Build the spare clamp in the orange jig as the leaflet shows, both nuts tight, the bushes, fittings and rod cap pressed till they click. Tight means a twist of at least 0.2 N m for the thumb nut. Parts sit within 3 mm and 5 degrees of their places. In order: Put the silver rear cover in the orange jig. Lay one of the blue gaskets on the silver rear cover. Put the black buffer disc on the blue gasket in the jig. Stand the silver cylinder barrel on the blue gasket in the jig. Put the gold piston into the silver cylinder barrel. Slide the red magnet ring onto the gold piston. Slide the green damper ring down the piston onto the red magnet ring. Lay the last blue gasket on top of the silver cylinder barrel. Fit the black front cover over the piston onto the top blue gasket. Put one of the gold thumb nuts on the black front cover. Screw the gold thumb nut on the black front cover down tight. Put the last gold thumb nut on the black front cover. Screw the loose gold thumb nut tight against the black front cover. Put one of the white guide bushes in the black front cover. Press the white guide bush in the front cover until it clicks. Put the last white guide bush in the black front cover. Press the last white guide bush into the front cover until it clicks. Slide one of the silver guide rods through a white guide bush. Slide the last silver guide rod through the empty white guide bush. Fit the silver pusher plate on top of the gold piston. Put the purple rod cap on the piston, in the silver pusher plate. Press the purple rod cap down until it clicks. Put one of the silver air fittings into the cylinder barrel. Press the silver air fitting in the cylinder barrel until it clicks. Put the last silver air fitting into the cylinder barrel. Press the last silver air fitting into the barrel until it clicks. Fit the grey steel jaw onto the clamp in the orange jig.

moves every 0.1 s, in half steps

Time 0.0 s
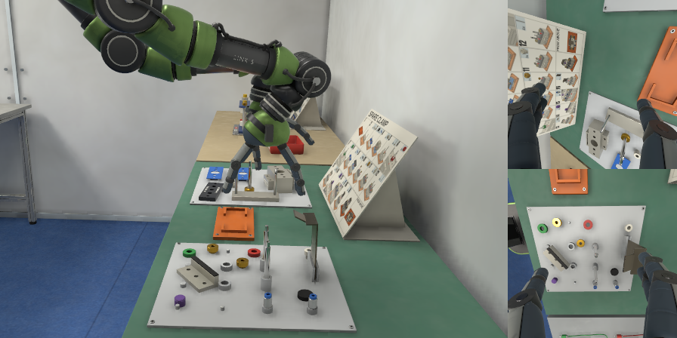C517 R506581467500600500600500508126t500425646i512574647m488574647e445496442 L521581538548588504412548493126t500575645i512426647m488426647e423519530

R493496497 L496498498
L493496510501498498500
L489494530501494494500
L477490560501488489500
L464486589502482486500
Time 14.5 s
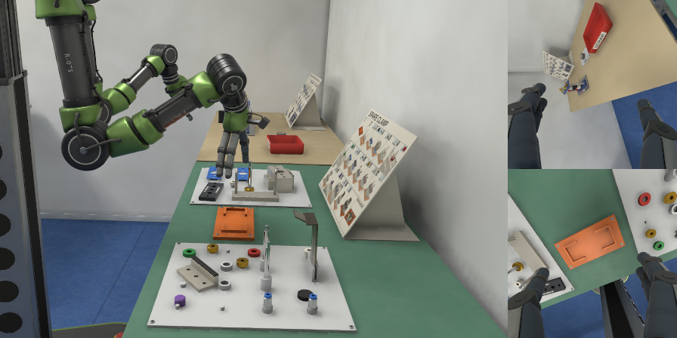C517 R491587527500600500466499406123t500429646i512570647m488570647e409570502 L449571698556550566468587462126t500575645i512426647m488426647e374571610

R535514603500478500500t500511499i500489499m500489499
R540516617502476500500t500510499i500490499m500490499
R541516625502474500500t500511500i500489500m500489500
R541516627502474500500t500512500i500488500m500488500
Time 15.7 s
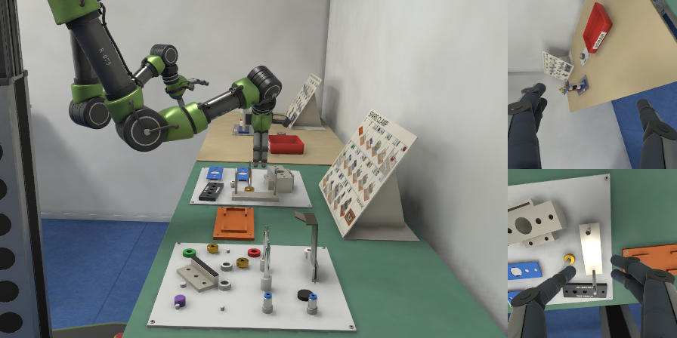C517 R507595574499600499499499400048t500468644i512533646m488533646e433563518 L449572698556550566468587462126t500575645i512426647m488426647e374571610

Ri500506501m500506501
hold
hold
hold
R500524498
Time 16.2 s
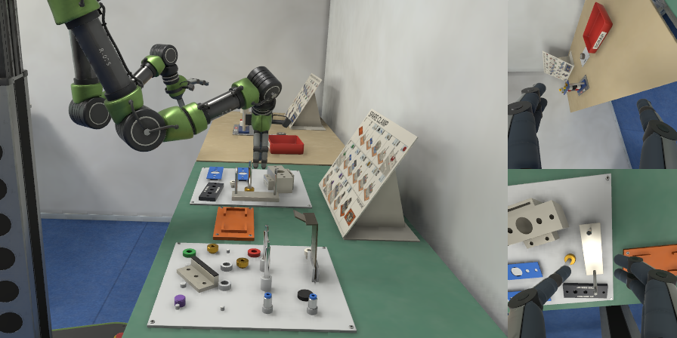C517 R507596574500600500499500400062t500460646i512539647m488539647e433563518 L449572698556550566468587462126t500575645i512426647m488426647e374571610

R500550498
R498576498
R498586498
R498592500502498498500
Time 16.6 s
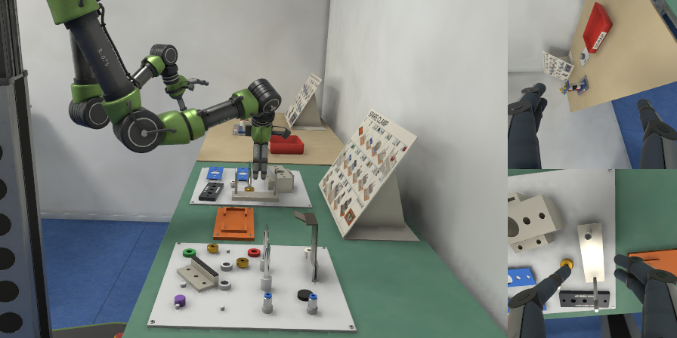C517 R507606574499600500499500400062t500460646i512539647m488539647e431564517 L449571698556550566468587462126t500575645i512426647m488426647e374571610

R500592500
R500582498
R500566498
R498540498
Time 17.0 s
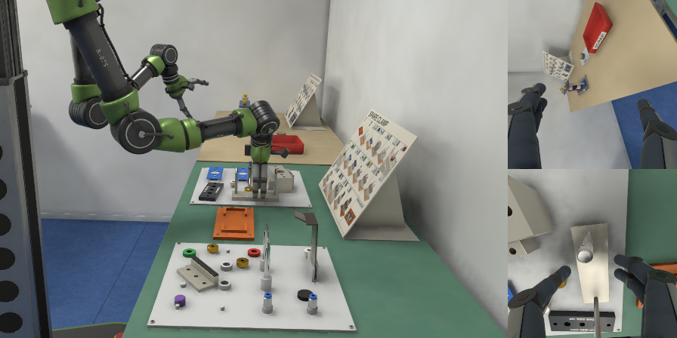C517 R507618574500600500500500400062t500460646i512539647m488539647e430564517 L449571698556550566468587462126t500575645i512426647m488426647e374571610

R498520498
hold
hold
hold
Rt500505500i500495500m500495500
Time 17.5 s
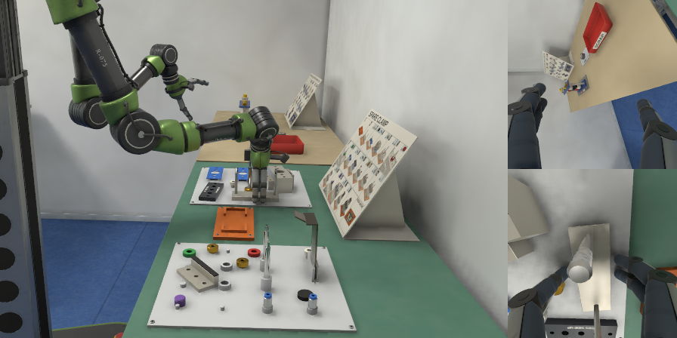C517 R507622574500600500500500400062t500460646i512539647m488539647e430564517 L449571698556550566468587462126t500575645i512426647m488426647e374571610

hold
Rt500505500i500495500
Rt500505500i500495500m500495500
Rt500505500i500495500m500495500
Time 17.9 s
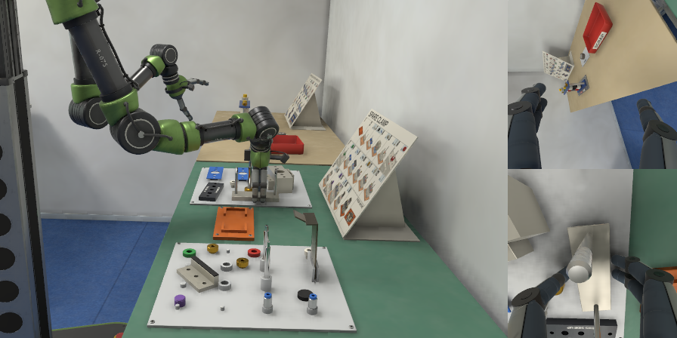C517 R507622574500600500500500400054t500465646i512535647m488536647e430564517 L449571698556550566468587462126t500575645i512426647m488426647e374571610

Rt500506500i500495500m500495500
Rt500506500i500495500m500495500
Rt500507498i500495499m500495499
Rt500521493i500484496m500484496
Rt500534485i500473491m500473491
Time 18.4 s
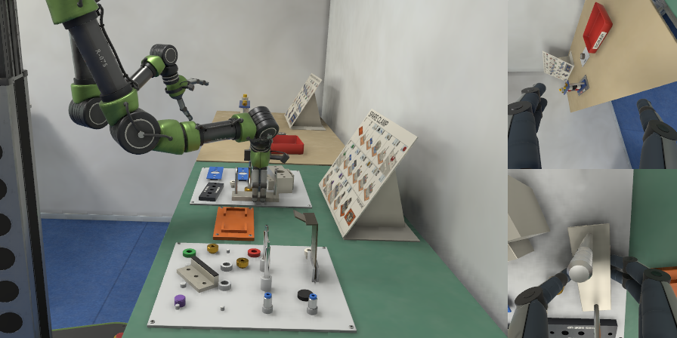C517 R507622574500600500500500400045t500469645i512532647m488532647e430564517 L449571698556550566468587462126t500575645i512426647m488426647e374571610

R498488498t500537483i500469490m500470490
R498466498i500468489m500469489
R497434496502494498500
R497400492505484493500
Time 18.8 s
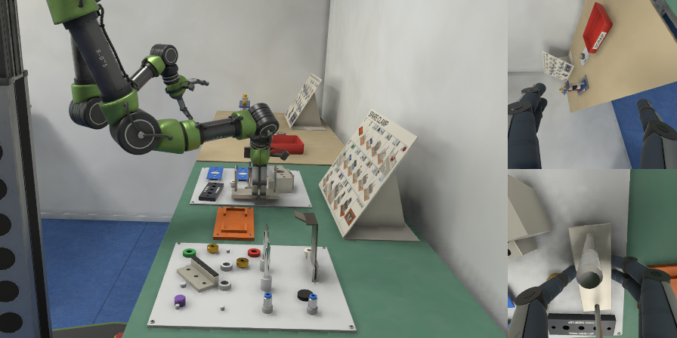C517 R507618574500600500500500400043t500471644i512532646m488532646e430565516 L449572698556550566468587462126t500575645i512426647m488426647e374571610

R493386485507466484500
R490394477509444474500
R486420470508428464500
R484448466507420458500
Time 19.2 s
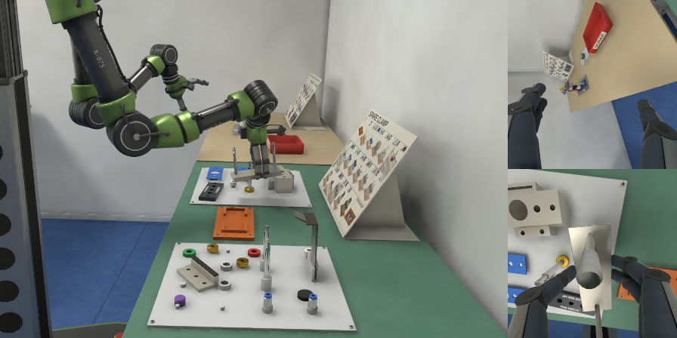C517 R507603572510599505520503402043t500471644i512532646m488532646e428566514 L449571698556550566468587462126t500575645i512426647m488426647e374571610

R484472466504416455500
R484488466500416453500
R484498466495418452500
R484504466489420451500
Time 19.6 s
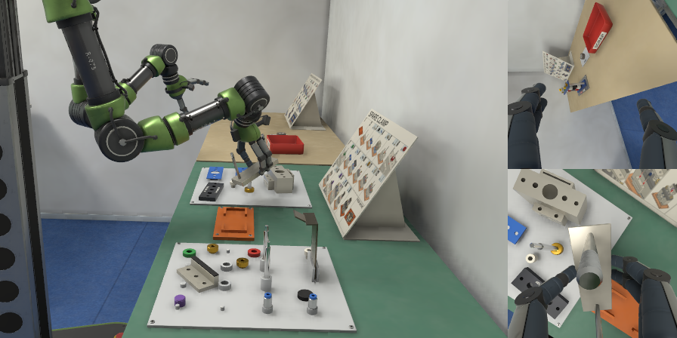C517 R505599566532593518566491425043t500471644i512532646m488532646e421568510 L449571698556550566468587462126t500575645i512426647m488426647e374571610

R484508466483422450500
R484508466477422451500
R484508466471422452500
R484508466467424453500
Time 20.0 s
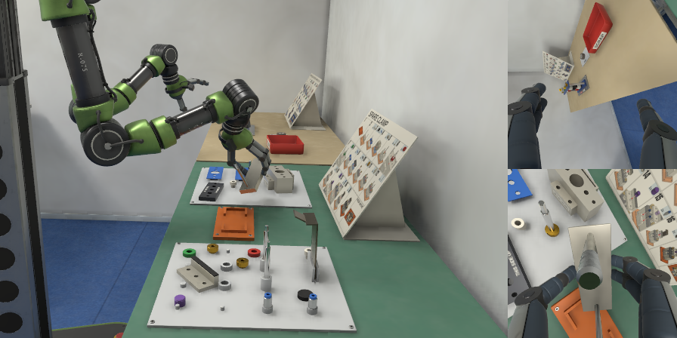C517 R503600561546585525584467456043t500471644i512532646m488531646e414570507 L449571698556550566468587462126t500575645i512426647m488426647e374571610

R486508466462424456500
R486508466456426459500
R486508466452426462500
R486508466449428465500
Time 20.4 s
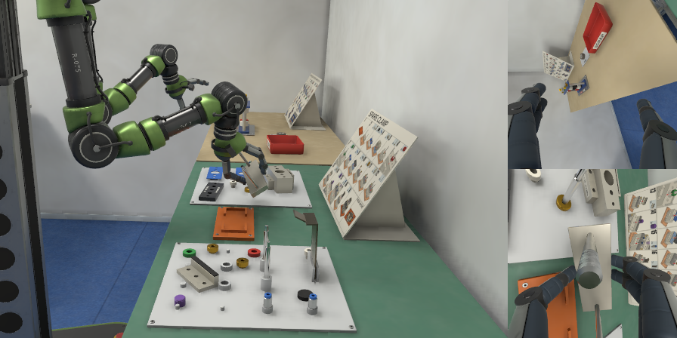C517 R501602555556578529579440509043t500471644i512532646m488531646e408570505 L449571698556550566468587462126t500575645i512426647m488426647e374571610

R484508466445428467500
R484506466444430470500
R484506466442430470500
R485506464440430470500
